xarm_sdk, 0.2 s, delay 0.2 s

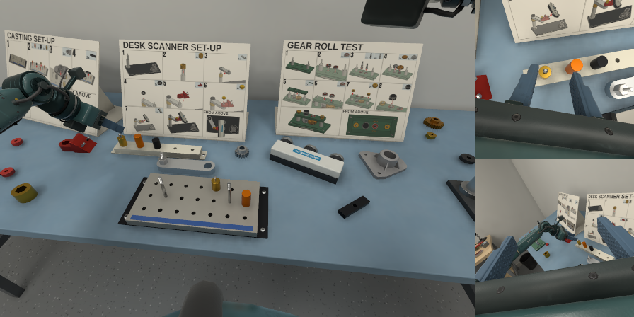R 370 -86 473, 71 70 -7, 68 -70 -22, 110. L 699 275 106, 50 -36 -79, -58 -81 0, 44. Base. Camera 112 -10 480, 73 -9 -67, -12 -99 0
right.set_servo_cartesian([370.0, -86.0, 473.2, -107.3, -76.4, -28.3])
right.set_gripper_position(850)
left.set_servo_cartesian([699.3, 274.8, 106.5, 179.7, -38.1, -35.5])
left.set_gripper_position(338)
base.move(0.0, 0.0, 0.0)

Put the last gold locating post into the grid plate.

right.set_servo_cartesian([370.0, -86.1, 473.2, -107.2, -76.4, -28.4])
left.set_servo_cartesian([706.8, 286.6, 92.0, 180.0, -38.5, -35.7])
base.move(-0.1, 0.0, 0.0)
